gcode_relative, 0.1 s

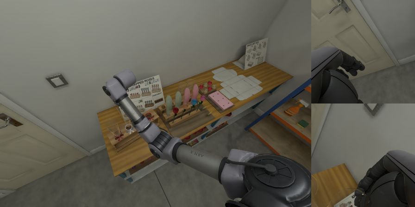R 662 -234 412, -3 -1 -100, 99 13 -3, 0, tips 15 42 124, 21 54 125, 5 51 125, -12 42 56, -28 39 51. L 476 359 253, 0 0 -100, -100 0 0, 96, tips 15 12 123, 26 -105 124, 5 -106 125, -16 -106 122, -40 -102 103. Base. Head -48 52. Camera 210 -56 944, 41 -46 -79, -74 -67 0

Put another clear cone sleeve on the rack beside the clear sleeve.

T1 G91 G1 X0.5 Y3.1 Z-0.4 A-0.1 B0.0 C0.4 S0.0
